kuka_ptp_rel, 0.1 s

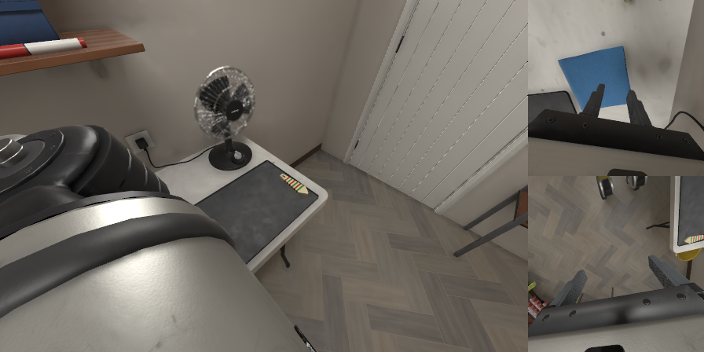R joints 103 32 -68 102 -72 115 -104, 384 -120 1201, 0 0 -100, 0 100 0, 110. L joints 103 132 -124 77 86 -64 -70, 10 672 827, 0 1 -100, 31 95 1, 40. Torso joints 460. Base. Head 49 46. Camera 93 60 1335, 46 52 -72, 75 -66 0

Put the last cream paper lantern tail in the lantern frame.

L: PTP_REL {A1 -1.65, A2 1.00, A3 0.30, A4 5.36, A5 -1.39, A6 0.55, A7 2.20}
